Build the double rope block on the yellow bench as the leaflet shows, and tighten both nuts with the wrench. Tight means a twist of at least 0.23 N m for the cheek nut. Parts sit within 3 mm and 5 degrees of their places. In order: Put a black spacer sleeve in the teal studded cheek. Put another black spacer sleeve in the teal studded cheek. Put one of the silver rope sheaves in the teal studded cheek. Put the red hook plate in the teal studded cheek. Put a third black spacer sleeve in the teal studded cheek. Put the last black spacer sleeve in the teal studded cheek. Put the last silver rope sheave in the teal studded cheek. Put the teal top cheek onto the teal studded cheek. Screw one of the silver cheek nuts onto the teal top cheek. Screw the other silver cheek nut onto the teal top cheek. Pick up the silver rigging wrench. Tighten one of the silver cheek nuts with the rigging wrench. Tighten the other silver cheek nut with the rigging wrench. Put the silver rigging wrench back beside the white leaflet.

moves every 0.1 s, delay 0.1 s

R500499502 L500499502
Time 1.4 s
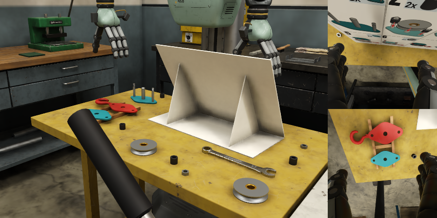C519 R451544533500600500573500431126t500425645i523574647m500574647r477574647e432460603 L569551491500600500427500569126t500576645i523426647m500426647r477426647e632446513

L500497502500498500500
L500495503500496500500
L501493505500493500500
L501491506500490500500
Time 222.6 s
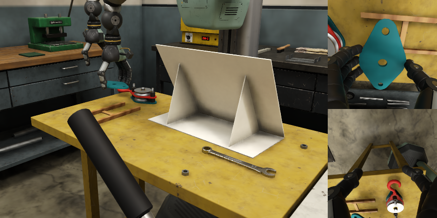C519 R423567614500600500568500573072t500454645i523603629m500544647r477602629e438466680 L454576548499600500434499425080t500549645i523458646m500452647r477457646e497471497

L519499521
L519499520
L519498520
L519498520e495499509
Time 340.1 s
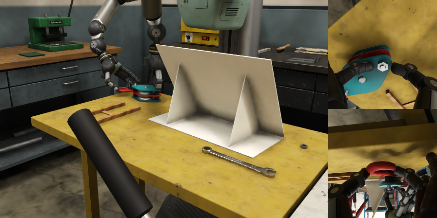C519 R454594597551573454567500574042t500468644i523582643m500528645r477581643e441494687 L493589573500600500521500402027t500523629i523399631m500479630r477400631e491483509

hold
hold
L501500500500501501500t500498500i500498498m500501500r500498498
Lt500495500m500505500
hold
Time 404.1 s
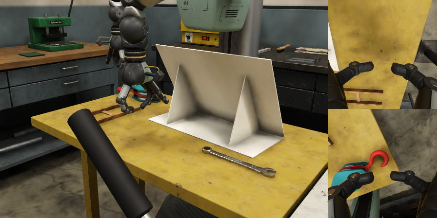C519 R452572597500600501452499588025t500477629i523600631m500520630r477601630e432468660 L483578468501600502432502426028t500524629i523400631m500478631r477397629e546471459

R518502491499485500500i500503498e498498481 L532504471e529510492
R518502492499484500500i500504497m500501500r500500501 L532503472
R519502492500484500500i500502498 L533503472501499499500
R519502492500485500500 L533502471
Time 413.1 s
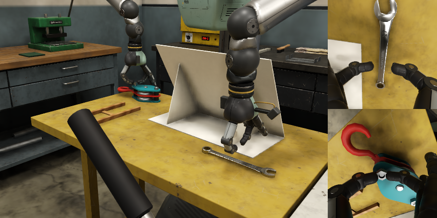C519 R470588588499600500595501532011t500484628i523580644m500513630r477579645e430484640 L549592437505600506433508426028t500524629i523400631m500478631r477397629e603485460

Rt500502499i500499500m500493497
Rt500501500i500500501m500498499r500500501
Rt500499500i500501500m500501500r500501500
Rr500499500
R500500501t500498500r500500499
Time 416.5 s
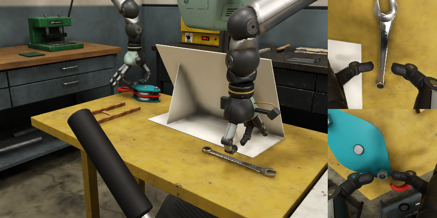C519 R469587588500600499406500467028t500477629i523599633m500522631r477602629e431473635 L549592437505600506433508426028t500524629i523400631m500478631r477397629e603485460

hold
R500501501i500504496
R500501502t500501500m500498500
Rt500505500m500495500
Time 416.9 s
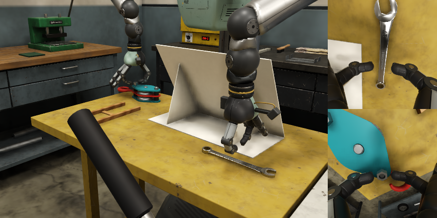C519 R469588588500600499406500467027t500477629i523598633m500522631r477602629e431473635 L549592437505600506433508426028t500524629i523400631m500478631r477397629e603485460

Rm500495500
Rm500495500
Rt500503500m500495500
Rt500503500m500495500
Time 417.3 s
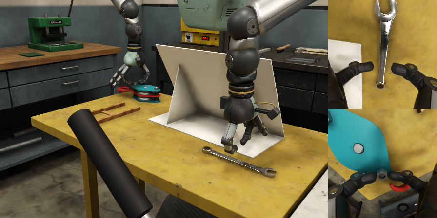C519 R469588588500600499406500467018t500481629i523598633m500517631r477602629e431473635 L549592437505600506433508426028t500524629i523400631m500478631r477397629e603485460

R500500501t500503500m500495500
Rt500504500m500500499
Rt500500499i500504496m500498499
Rt500502498i500502498m500495497r500496503
Rt500503497i500498501m500492496r500494505
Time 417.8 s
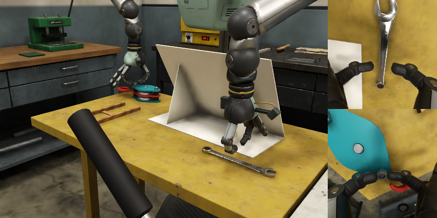C519 R469588588500600499406500467014t500483629i523598633m500515631r477602629e431473635 L549592437505600506433508426028t500524629i523400631m500478631r477397629e603485460

Ri500496503r500494505
Rt500504498i500495504m500492497r500494505
Ri500497502r500494505
Ri500498501m500493497r500493505
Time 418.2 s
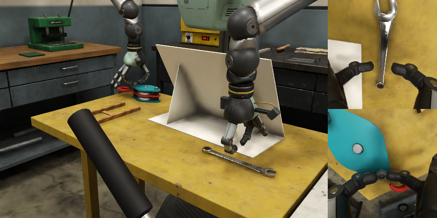C519 R469588588500600499406500467012t500483628i523591639m500513630r477595635e431473635 L549592437505600506433508426028t500524629i523400631m500478631r477397629e603485460

Rr500493504
Ri500497502r500493504
R501499501500501500500i500495503r500493504
R501499501500506500500r500493504e501498497
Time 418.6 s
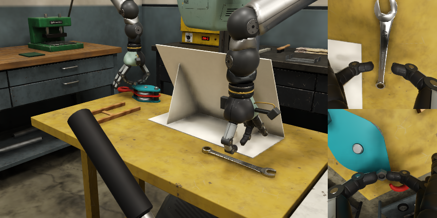C519 R469588588500600499406500467012t500483629i523588640m500513630r477587640e431473635 L549592437505600506433508426028t500524629i523400631m500478631r477397629e603485460

R501499501500513500500i500497501r500493504
R501499501500520500500i500498501r500494503
R501500501500525500500i500497501
R501500501500528500500i500496502
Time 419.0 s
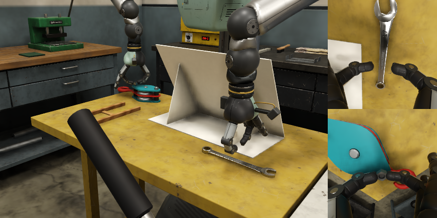C519 R469588588500600499401500490012t500483629i523584642m500513631r477580645e431473635 L549592437505600506433508426028t500524629i523400631m500478631r477397629e604485460

R501500501500529500500
R501499501500529500500i500496502r500499500
R501499501500529500500
R501499500500528500500e500501499
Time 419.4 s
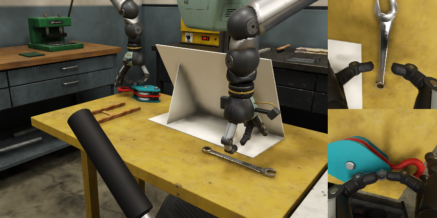C519 R469588588500600500406500533012t500483629i523580645m500513631r477578645e430475636 L549592437505600506433508426028t500524629i523400631m500478631r477397629e604485460

R500499500500528500500
R500499501499528500500
R500499501499529501500
R500500501500529500500
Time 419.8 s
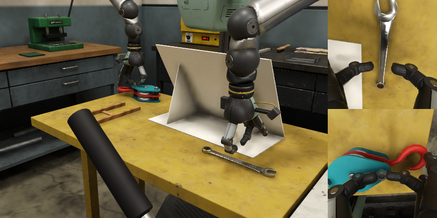C519 R469588588500600499429501570012t500483629i523578645m500513631r477578645e430477637 L549592437505600506433508426028t500524629i523400631m500478631r477397629e604486460

R501500501500529500500
R500499500500528500500
R500499500500528500500e500501499
R500499501500529500500
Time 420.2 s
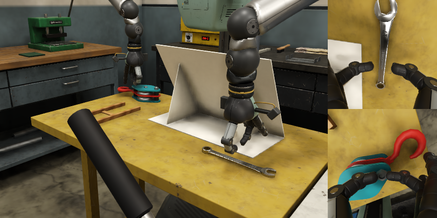C519 R469588588500600499465501594012t500483629i523578645m500513631r477578645e430479638 L549592437505600506433508426028t500524629i523400631m500478631r477397629e604485460

R500500501500529500500
R500500501500528500500
R500499501500529500500
R500500501500529500500
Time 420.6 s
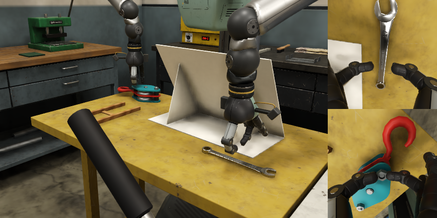C519 R470588588500600499509501600012t500483628i523578645m500513631r477578645e430480639 L549592437505600506433508426028t500524629i523400631m500478631r477397629e603485460

R500500501500528500500e500502499
R500499501500528500500
R500499501500528500500
R500500501500529500500
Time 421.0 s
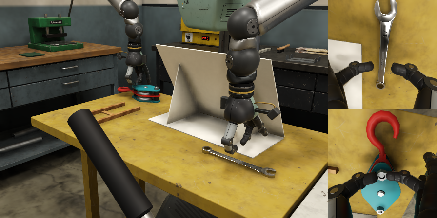C519 R470588588500600500550500586012t500483628i523578645m500513631r477578645e430482639 L549592437505600506433508426028t500524629i523400631m500478631r477397629e604485460

R499500501500529500500
R500499501500528500500
R500499501500527500500e500502500
R499500501500522500500
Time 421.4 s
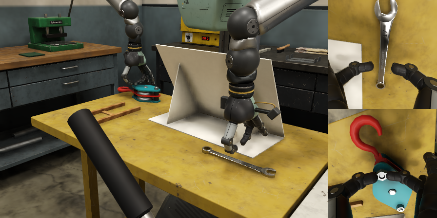C519 R470588588500600500582500557012t500483628i523578645m500513631r477578645e430484640 L549592437505600506433508426028t500524629i523400631m500478631r477397629e604485460

R499499501500516500500
R499499501500508500500
hold
R500500502500500500500
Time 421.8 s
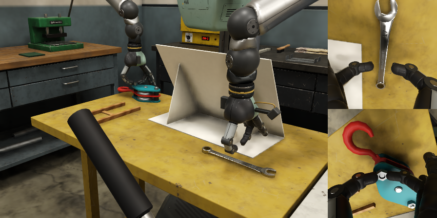C519 R470588588500600500592500539012t500484628i523578645m500514631r477578645e430485641 L549592437505600506433508426028t500524629i523400631m500478631r477397629e604485460

hold
Rt500502499m500494497
Rt500501500m500498499
Rt500499500m500501500
hold
Rt500499500m500501500
R500499501t500498500
Rt500496500m500503500
Rt500493500i500508496m500507499r500508496
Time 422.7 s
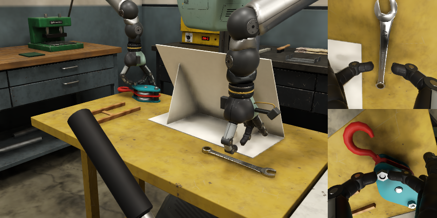C519 R470588588500600500592500539016t500482628i523578645m500516631r477578645e430485641 L549592437505600506433508426028t500524629i523400631m500478631r477397629e604485460

Rt500495500i500514492m500508499r500514492
Ri500518489m500504499r500514492
Ri500516489m500501500r500513492
Ri500511491r500510493
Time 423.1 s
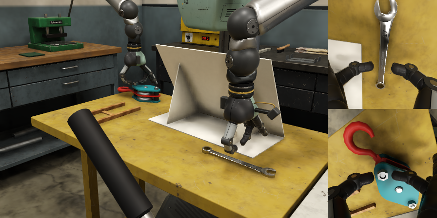C519 R470588588500600500592500539028t500477628i523593637m500523630r477590638e430484641 L549592437505600506433508426028t500524629i523400631m500478631r477397629e604485460

R501500502499498500500i500507494r500508494
R501500502499489500500t500500501r500507494
R501500501500478500500r500505496
R500499501500465501500e500492494
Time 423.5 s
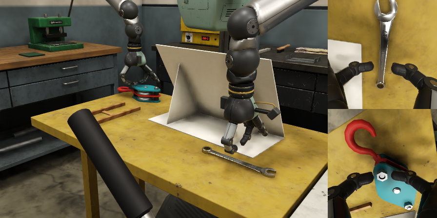C519 R470588588500600499586500550028t500476629i523602630m500522630r477600631e430485641 L549592437505600506433508426028t500524629i523400631m500478631r477397629e604485460

R500499501500454501500
R501499501500449500500
R501499501500448500500
R500500501500449500500e500492496
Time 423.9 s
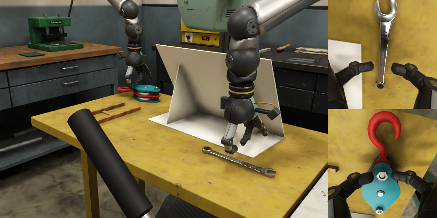C519 R470588588500600500534501594028t500476629i523602630m500522630r477602629e430482639 L549592437505600506433508426028t500524629i523400631m500478631r477397629e604486460

R500500501500449500500 Le496498499
R500500501500449500500
R501500501500449500500
R500498501499449501500e501490496
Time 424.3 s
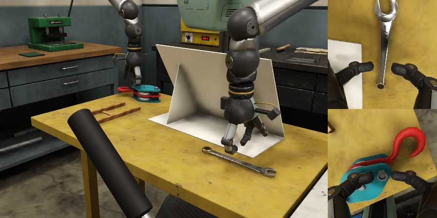C519 R469588588500600500457500590028t500476629i523602630m500522630r477602629e430479638 L549592437506600506433508426028t500524629i523400631m500478631r477397629e604485460

R501499502500448500500
R501499501500448500500
R500499502500449500500
R500499502500449500500e501491495
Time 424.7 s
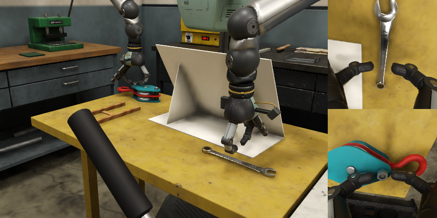C519 R469588588500600500406500534028t500476629i523602630m500522630r477602629e431476636 L549592437505600506433508426028t500524629i523400631m500478631r477397629e604486460

R501500501500450500500
R501500500500460500500
R500500501500471500500
R500499502499484500500
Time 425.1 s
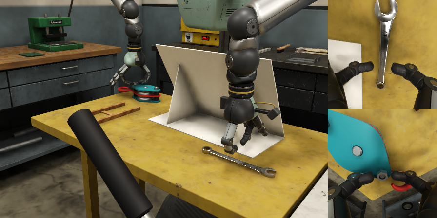C519 R469588587500600500405500468028t500476629i523602630m500522630r477602629e431473634 L549592437506600506433508426028t500524629i523400631m500478631r477397629e603485460

R500499502
hold
hold
R501500501500500500500
R501500501500499500500t500502500m500498500
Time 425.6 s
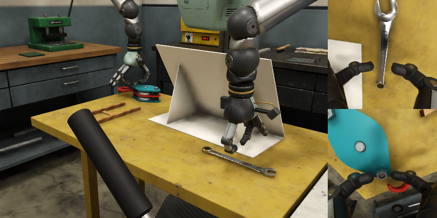C519 R469588588500600499409500459028t500476629i523602630m500522630r477602629e431472634 L549592437505600506433508426028t500524629i523400631m500478631r477397629e604485460

Rt500505500m500495500
R500499501500499500500
Rt500504500m500495500
Rt500503500m500495500
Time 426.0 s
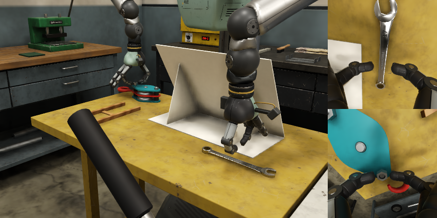C519 R469588588500600499409500458021t500480629i523602630m500519630r477602629e431472634 L549592437505600506433508426028t500524629i523400631m500478631r477397629e604485460

R501500501t500503500m500495500
Rt500503500m500495500
Rt500499500m500499500
Rt500500498i500499501m500497498r500499501
Rt500502497i500494505m500494496r500495504
Rt500504497m500493496r500494505
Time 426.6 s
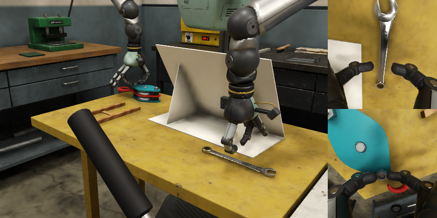C519 R469588588500600499409500458014t500482629i523602630m500514631r477602629e431472634 L549592437505600506433508426028t500524629i523400631m500478631r477397629e604485460

Rt500504498i500494505m500493497r500494505
R501499502t500504499i500494505r500494505
Ri500493505r500493505
Ri500493505m500493497r500493505
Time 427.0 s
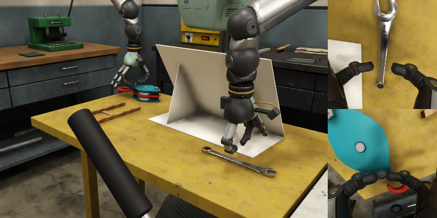C519 R469588588500600500409500458012t500483628i523596635m500513630r477596635e431472634 L549592437506600506433508426028t500524629i523400631m500478631r477397629e604485460

Ri500494504r500493504
Ri500494504r500493504
R501500501500501501500r500493504
R501500501500507500500r500493504
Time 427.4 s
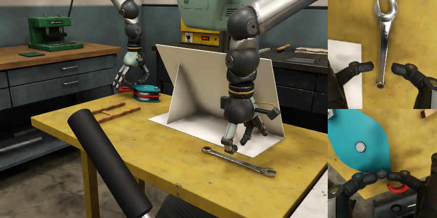C519 R469588588500600500409500458012t500483628i523588640m500513630r477587640e431472634 L549592437505600506433508426028t500524629i523400631m500478631r477397629e604485460

R501499502500513500500i500499500r500493504
R501500502500521500500
R501500502500527500500
R501500502500529500500i500497501e500502500
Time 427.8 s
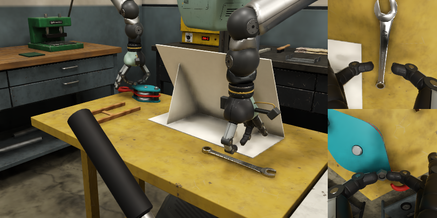C519 R469588588500600500403500476012t500483628i523585642m500514630r477580644e431473634 L549592437505600506433508426028t500524629i523400631m500478631r477397629e604485460

R501500502500529500500i500496502r500499500
R501500501500530500500i500495502
R501500501499529500500i500495502r500499500
R501499502499529500500
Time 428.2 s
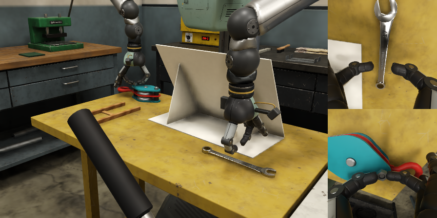C519 R469588588500600500402500521012t500483628i523581644m500514630r477578645e431475635 L549592437505600506433508426028t500524629i523400631m500478631r477397629e604485460

R501499502500529500500
R501500501500530500500
R501500501500529500500
R501499501500529500500e500501499
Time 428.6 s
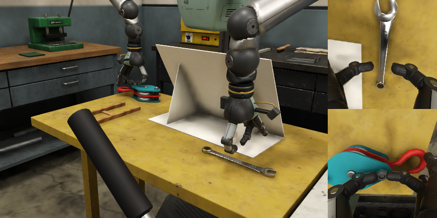C519 R469588588500600499421501562012t500483628i523578645m500514630r477577645e430477637 L549592437505600506433508426028t500524629i523400631m500478631r477397629e604485460

R501499501500530500500
R501499501500529501500
R501499501500530501500
R501500501499530500500
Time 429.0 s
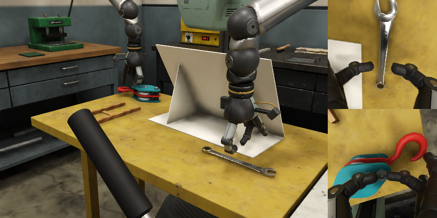C519 R469588588500600500456500590012t500483628i523578645m500513630r477577645e430478637 L549592437505600506433508426028t500524629i523400631m500478631r477397629e604485460

R501500501499529500500
R501499501500529500500
R500499501500529500500e500501499
R500499501500529500500
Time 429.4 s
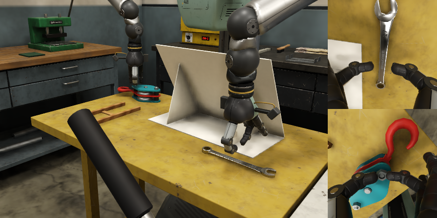C519 R470588588500600499500501600012t500483628i523578645m500513630r477577645e430481639 L549592437505600506433508426028t500524629i523400631m500478631r477397629e604485460

R500500501500530500500
R500500501500530500500m500492496
R500499501500529500500
R500499501500529500500
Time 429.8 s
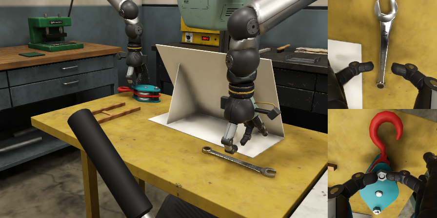C519 R470588588500600500544501590012t500483628i523578645m500513630r477577645e430482640 L549592437505600506433508426028t500524629i523400631m500478631r477397629e603485460

R500499501500529500500e499501500
R500499501500529500500
R500499501500529500500
R500499501500523500500
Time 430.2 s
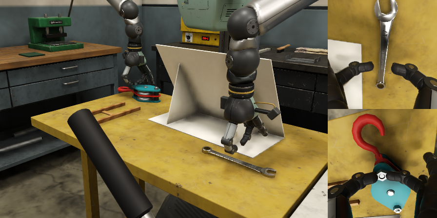C519 R470588588500600500579500562012t500483628i523578645m500513630r477577645e430483640 L549592437505600506433508426028t500524629i523400631m500478631r477397629e604485460

R500499501500516500500
R500499501500509500500
hold
hold
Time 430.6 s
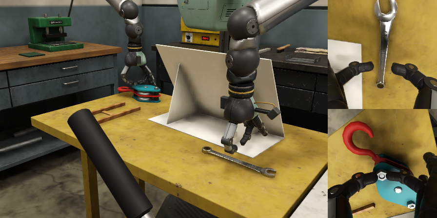C519 R470588588500600500592500539012t500483628i523578645m500513630r477577645e430485641 L549592437505600506433508426028t500524629i523400631m500478631r477397629e604485460

Rt500502499m500494496
Rt500501500m500498499
Rt500499500m500501500
hold
Rt500499500
Rt500498500m500501500
Rt500496500m500503500
Rt500494500i500508496m500507499r500508496
Ri500514492r500516491
